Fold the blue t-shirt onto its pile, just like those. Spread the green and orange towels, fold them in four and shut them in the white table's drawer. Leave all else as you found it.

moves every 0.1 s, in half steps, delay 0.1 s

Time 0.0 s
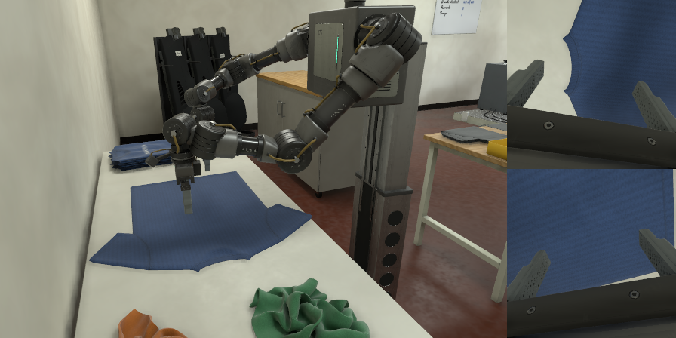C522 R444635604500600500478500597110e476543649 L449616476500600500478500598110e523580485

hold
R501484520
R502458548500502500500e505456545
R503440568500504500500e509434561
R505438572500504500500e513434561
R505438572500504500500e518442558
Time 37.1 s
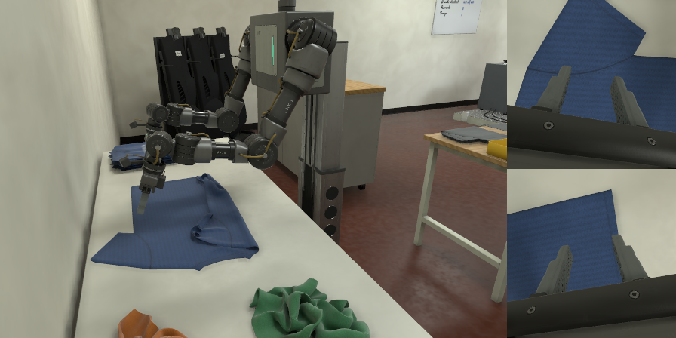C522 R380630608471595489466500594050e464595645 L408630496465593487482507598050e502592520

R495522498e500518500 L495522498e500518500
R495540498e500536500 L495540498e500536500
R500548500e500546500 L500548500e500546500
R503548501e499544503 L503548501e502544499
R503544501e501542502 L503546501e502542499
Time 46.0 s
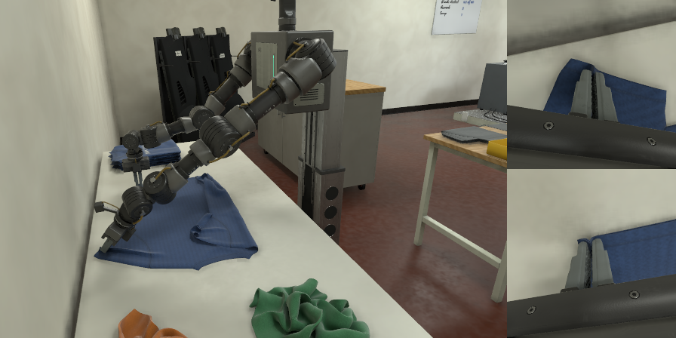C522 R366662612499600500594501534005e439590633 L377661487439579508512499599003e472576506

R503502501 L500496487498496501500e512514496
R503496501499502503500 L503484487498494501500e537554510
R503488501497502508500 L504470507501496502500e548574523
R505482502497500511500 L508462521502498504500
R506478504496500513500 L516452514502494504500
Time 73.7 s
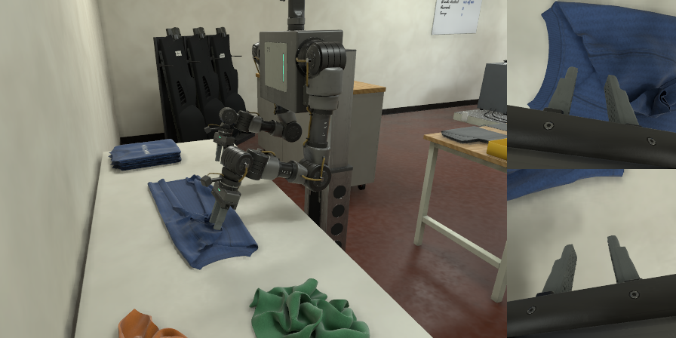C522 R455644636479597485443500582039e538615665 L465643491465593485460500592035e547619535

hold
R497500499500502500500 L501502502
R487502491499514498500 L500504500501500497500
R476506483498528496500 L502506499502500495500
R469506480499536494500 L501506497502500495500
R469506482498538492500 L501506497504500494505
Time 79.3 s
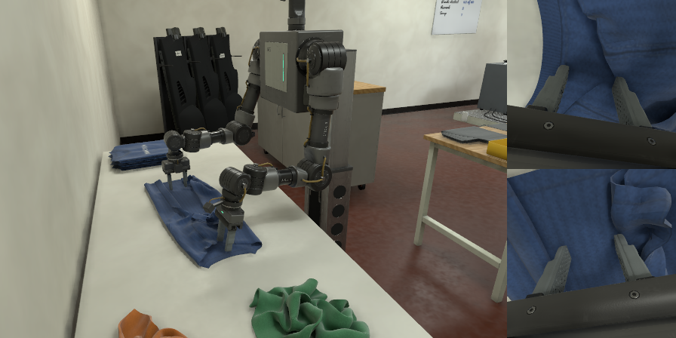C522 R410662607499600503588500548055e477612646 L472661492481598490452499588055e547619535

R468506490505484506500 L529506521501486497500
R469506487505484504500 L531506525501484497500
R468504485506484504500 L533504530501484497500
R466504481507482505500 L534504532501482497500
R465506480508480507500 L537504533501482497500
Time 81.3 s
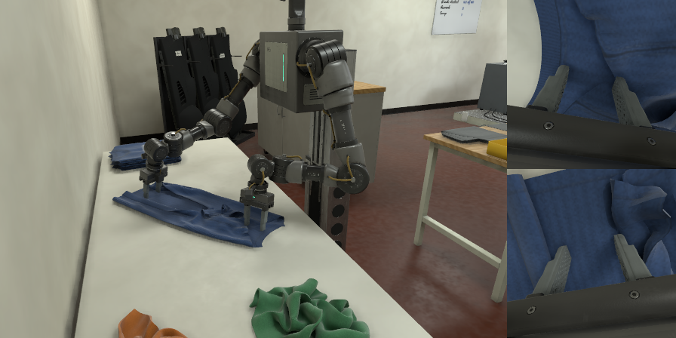C522 R386661589475596516553500585054e455596633 L496661519491599486415499553055e576613515

R478504462505478511500 L524502551503480496500
R478506462505478509500 L521502550504480498500
R479506463505478509500 L522500552504480498500
R483506466503480510500 L521500550503480496500
R486508464503480510500 L518502549503480496500
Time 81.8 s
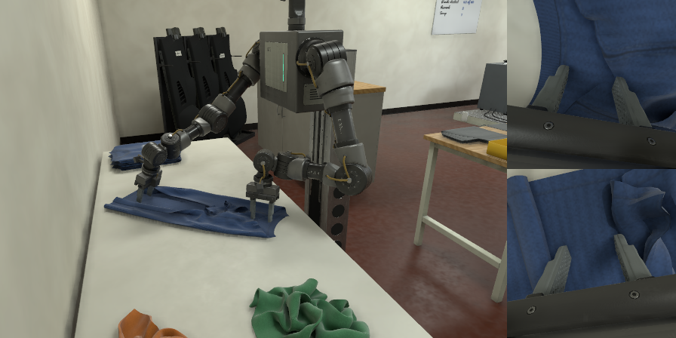C522 R381661580465593514537500593054e452589626 L502661531494599487407499538055e575611507

R488508463502480508500 L513504547504482498500
R489508465502480508500 L510504546504482498500
R492508466502482508500 L511504544504484498500
R493508468502484508500 L509504540504484498500
R493508470501484506500 L507504539502486499500
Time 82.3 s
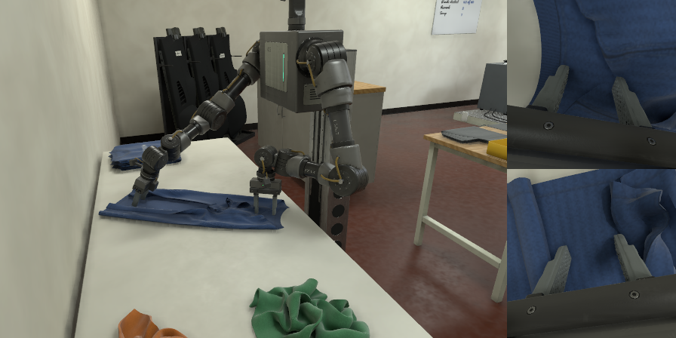C522 R377661571455589509520500598054e451584620 L506661544497599488402499520055e570612506

R494510471501484506500 L504504538501486497500
R495510473501486506500 L502502535501488497500
R498510474500486504500 L502502530504488498500
R501508479500488504500 L502502526504490498500
R501508484502490504500 L501502524502492499500
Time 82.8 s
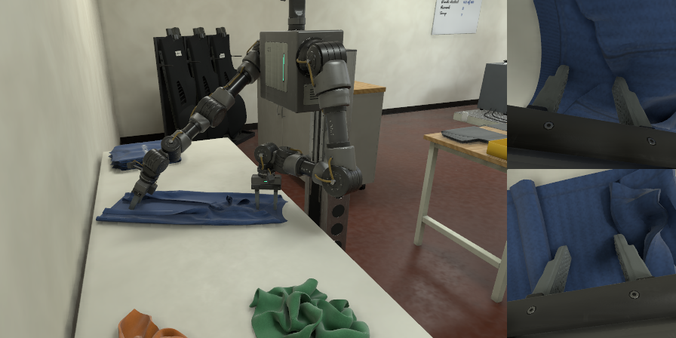C522 R376661563448586504508500600055e452579612 L507661553499599489400499507055e566613509

R500508491501494502500 L499502516
L498502505501498497500
hold
hold
hold
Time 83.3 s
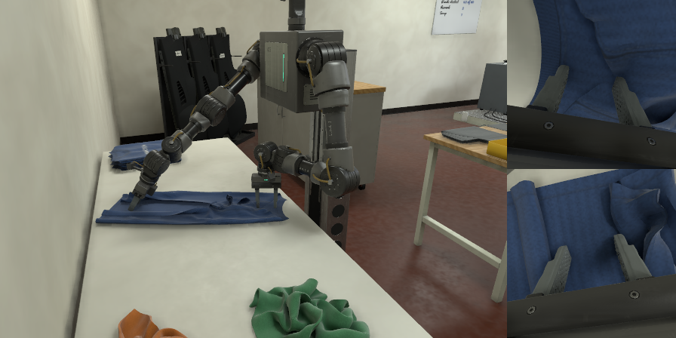C522 R376661561447585502504500600054e452577609 L507661556500599490400500504055e564614510

R503486501 L497482499
R503464501e486544570 L497462499
R502446504e482534565 L496450502
R502442504 L500450504
R501460502 L501466502
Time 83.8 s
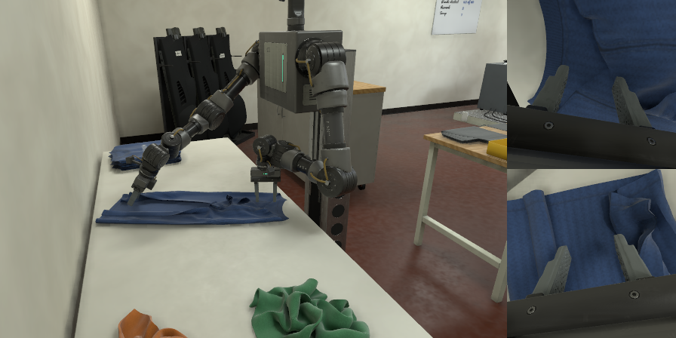C522 R376653561447585502504500600054e450583619 L507654556500599490400500504055e563614510

Le490498494
R501500497 L499500498500500500500
hold
hold
hold
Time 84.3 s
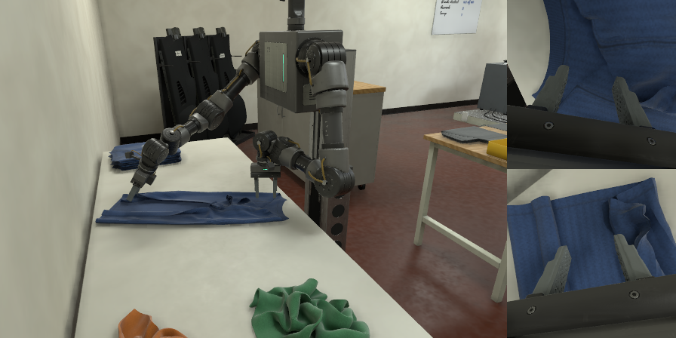C522 R376650561447585503504500600054e449584622 L507651556500599490400500504055e560614509

hold
R500498500 L501500502
hold
R501500502
L500500500
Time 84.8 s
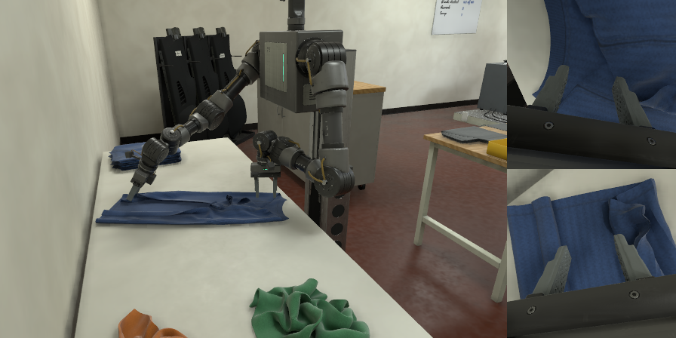C522 R376649561447585502504500600054e449584622 L507651556500599490400500504055e560614509

hold
R502498504500498500500 L492496493498504501500
R507494510498494501500 L473490478495514503500
R511490517499492503500 L456486466493524504500e485502501
R511488521499490503500 L448484464491528505500e511512539
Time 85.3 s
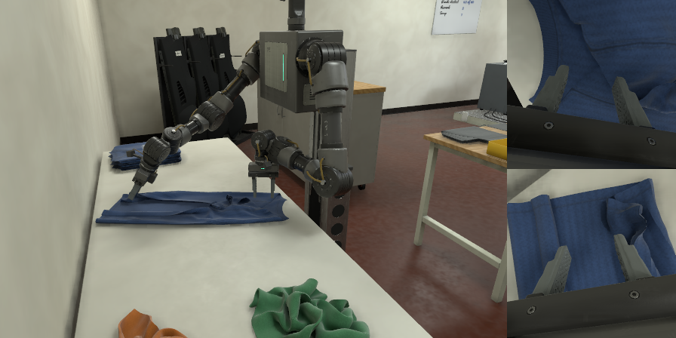C522 R378648563447585500501500600054e449586625 L503649553498599488401499511055e559614508

R514488522501490502496 L452484464490526503495e525516562
R515486521501490502500 L455484465490526503500e503510537
R516488519499492503500 L453484465491526505500
R514490518499492503500 L450484467489526505500
R514490520501490502500 L450482467488526504500
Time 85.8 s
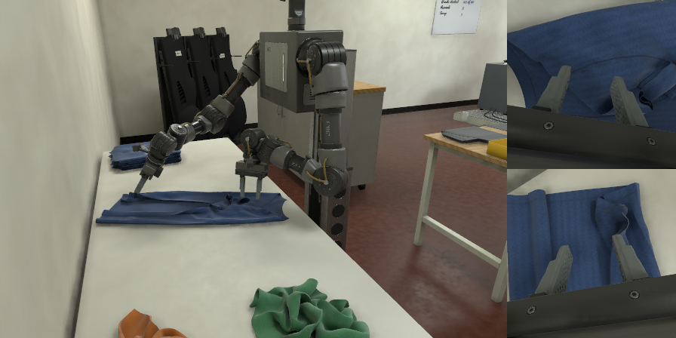C522 R381645568445583496493500600050e450593637 L490645544491598481406498535050e559616516

R514488520501490502500 L452480468490526503500
R514488522499490503494 L452480468490526503495
R514486522499492503500 L452482468490526503500
R514490513501492502500 L443484468491526505500
R510494497501492502500 L428492469495528507500
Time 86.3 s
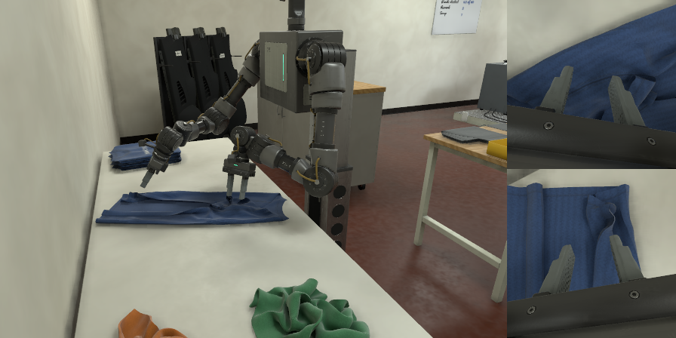C522 R385642574444582491484500599044e451597647 L477640535483595475417500556045e550615513

R511500486 L413500470497528508500
R512502480500496500500 L409502472497530508500
R512500480500496500496 L409502472496532509496
R511500483499494503500 L411504471496530509500
R510500484499494503500 L409504472496530509500
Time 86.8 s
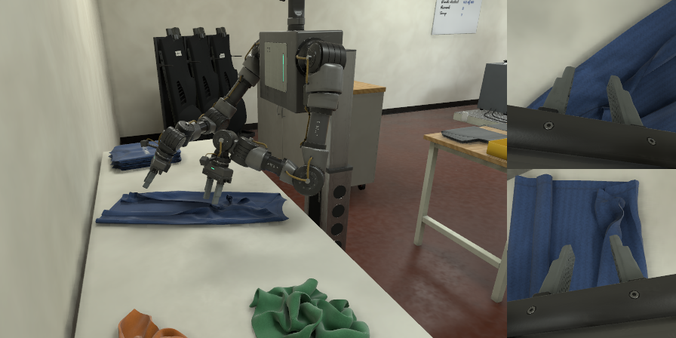C522 R388641570443582488479500598044e452598647 L455640527471593478436498577041e541615515

R510500484500496500507 L409502472496530509500
R509498482500496500500 L407500471496532509500
R509500482501496502500 L409500472496530509500
R511500483499494503493 L410498474496530509493
R511500483 L410500474496530509500
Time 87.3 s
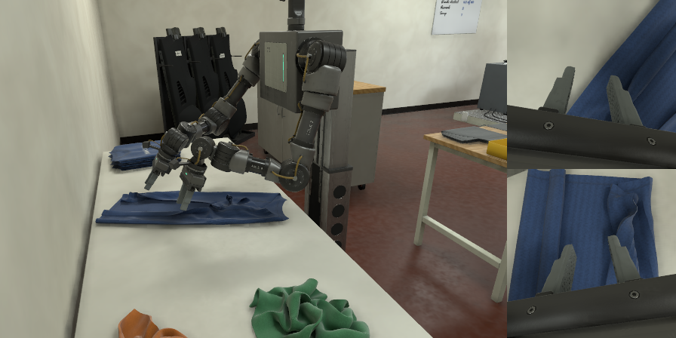C522 R391642565443581486475499597041e452597645 L431641520459590485459497591041e529614524

R511500483500496500500 L409502477496530509500
R511500481500494500500 L409504477496530509500
R512500480 L410504474496530509500
R513500482498494501500 L410502474496532509500
R511498486 L427500481497526508500
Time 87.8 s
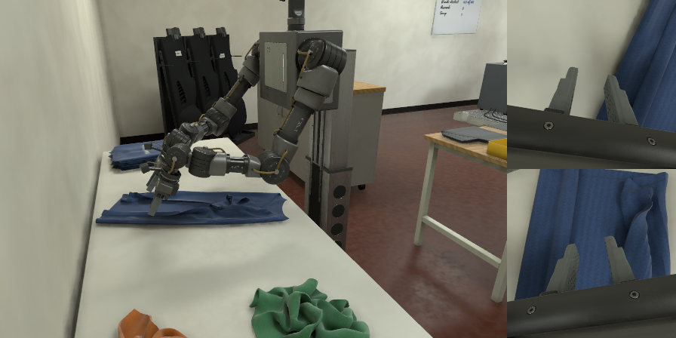C522 R394642560443580483471500596034e452597643 L407642513450586494486499599034e512608528

L464498491
hold
L500498500
hold
hold
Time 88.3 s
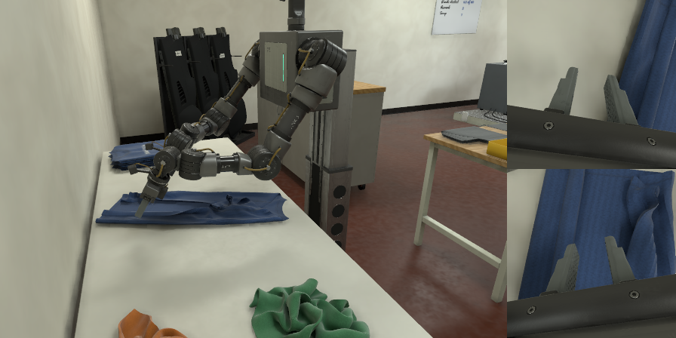C522 R395641559443580481469500595034e453597642 L400641511447585498495500600034e504604526

hold
hold
R499500498 L502500499
hold
L499502498
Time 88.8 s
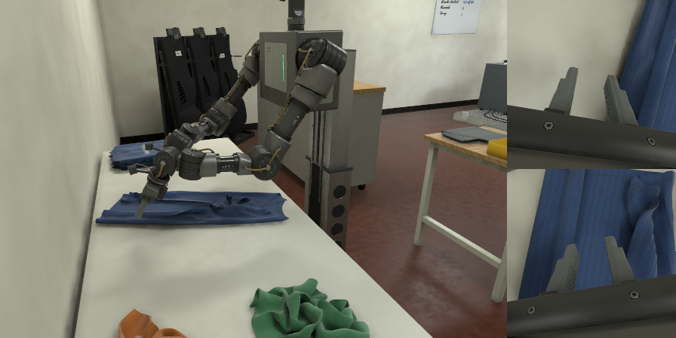C522 R394641559443580481469500595034e453597642 L400642511447585498495499600034e504604525

hold
L500500500
B500500499
B504500490
B512500474
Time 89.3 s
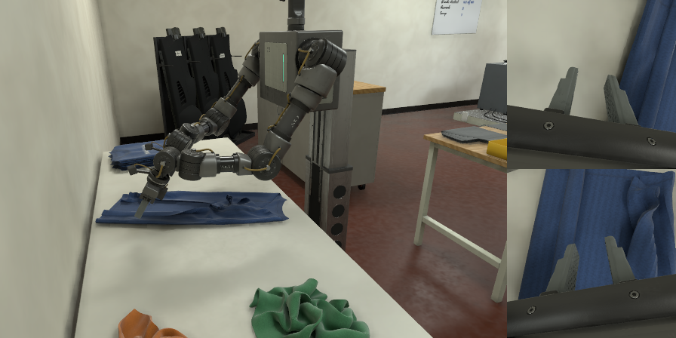C522 R394641559443580482470500595034e453597642 L400642511447585498495499600034e504604525

R496504502 L495502503 B519499457
R493506504500500500500 L491504505 B523499448
B522499452
B516499465
B508500482
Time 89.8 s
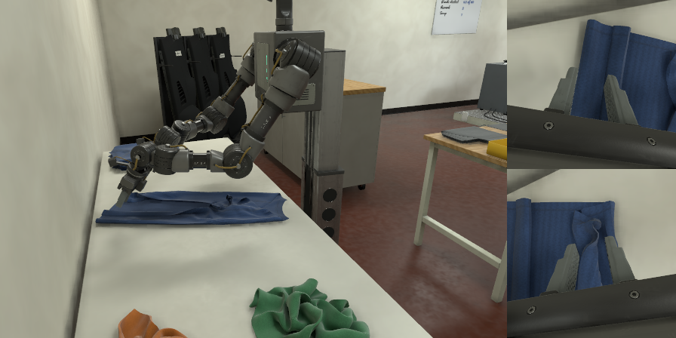C522 R378642582441580491485500599034e450597654 L375642534448585506511500599034e483603530

R509494495 L510494493
L508496494
hold
hold
hold
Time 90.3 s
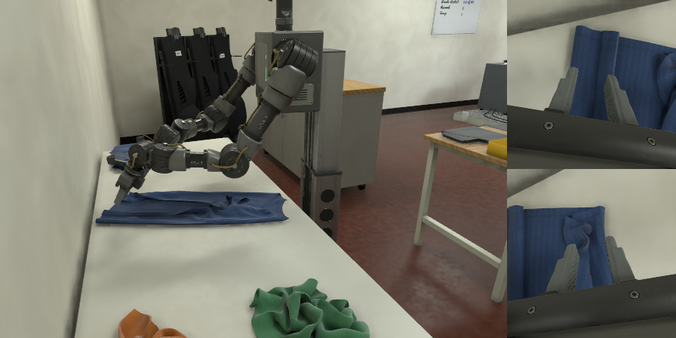C522 R378642584440580492487500599034e449597656 L374642536448585507513499599034e479604532

hold
R504498498
hold
hold
hold
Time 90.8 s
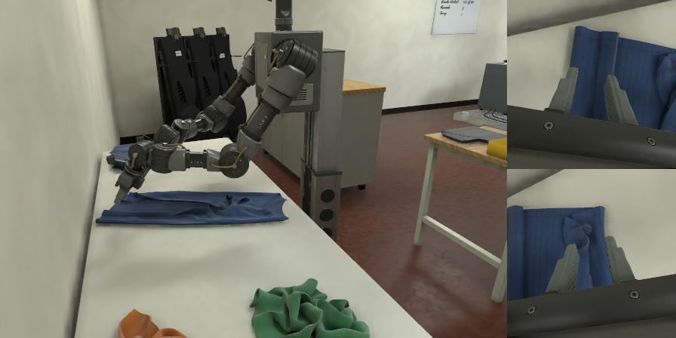C522 R378642584440580492487500599034e449597656 L374642536448585507513499599034e479604532

R478516500 L479518499
R460534500 L461534498
R450544499 L448542495
R447546498 L446544496
R447544498 L449542497
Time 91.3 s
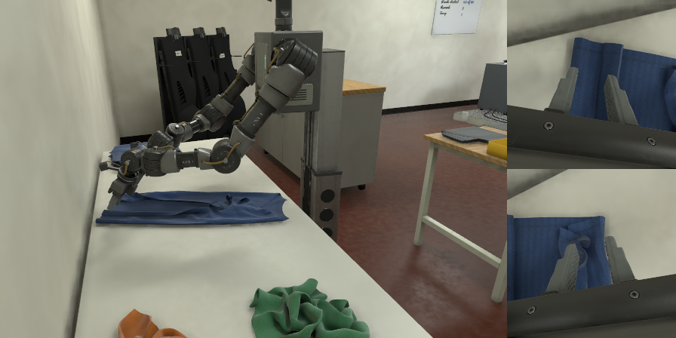C522 R369649584440580492487500599034e447594652 L366649535448585507513499599034e473599530

R452538498 L457540499
R470528498 L474528498
R487518497 L490518498
R497514499 L496514500
R499510498 L494510501
